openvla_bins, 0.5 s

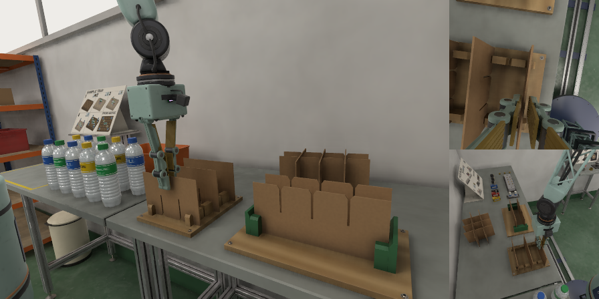R -149 78 669, 7 98 20, -55 21 -81, 13. Camera 325, -7 -98 -20

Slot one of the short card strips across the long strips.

128 118 126 128 128 128 0
